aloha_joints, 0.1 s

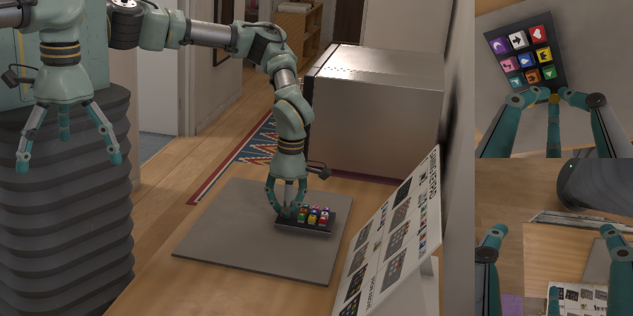R joints 109 39 -89 130 -106 111 146, 353 -144 320, 0 0 -100, 0 100 0, 142, tips 0 -82 147, 71 41 147, -71 41 147. L joints 73 64 -96 104 -128 84 -31, 433 374 51, 0 0 -100, 64 -77 0, 15, tips 0 16 147, 13 -8 147, -14 -9 147. Torso joints 502. Base. Camera 1136 -648 690, -59 71 -38, 76 65 4
[1.269, 1.110, -1.681, 1.822, -2.234, 1.470, -0.543, 0.11, 0.000, 0.016, 0.147, 0.013, -0.008, 0.147, -0.014, -0.009, 0.147, 1.896, 0.680, -1.545, 2.272, -1.856, 1.929, 2.542, 1.00, 0.000, -0.082, 0.147, 0.071, 0.041, 0.147, -0.071, 0.041, 0.147, 0.502, 0.000, 0.000, 0.000]

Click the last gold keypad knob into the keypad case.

[1.270, 1.109, -1.681, 1.824, -2.235, 1.471, -0.540, 0.00, 0.000, 0.011, 0.145, 0.008, -0.005, 0.145, -0.008, -0.004, 0.144, 1.896, 0.681, -1.545, 2.272, -1.856, 1.929, 2.542, 1.00, 0.000, -0.082, 0.147, 0.071, 0.041, 0.147, -0.071, 0.041, 0.147, 0.502, 0.000, 0.000, 0.000]
